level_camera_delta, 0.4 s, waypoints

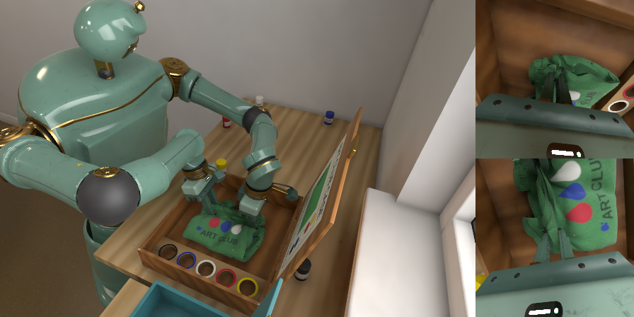R -63 638 565, 29 95 -14, -42 0 -91, 17. L 47 635 514, -7 100 2, -42 0 -91, 7. Base. Camera 672, 1 63 78, 100 -1 0

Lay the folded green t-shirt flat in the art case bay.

R504500506500500500510 L504502507500500500530 B500500500
